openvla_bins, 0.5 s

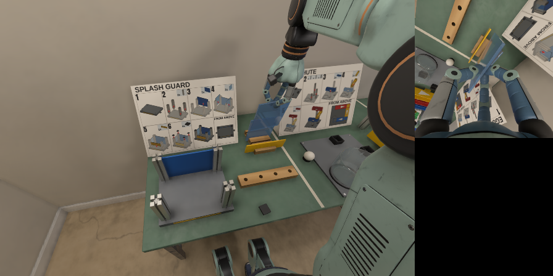R 227 -121 526, 0 66 75, -28 -72 63, 1, tips 0 -11 146, 5 5 146, -6 5 145. Base. Head -12 48. Camera 574, 0 -67 -74

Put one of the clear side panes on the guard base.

88 129 89 128 97 94 13 128 128 128 128 128 128 128 128 128 128 128 128 128 128
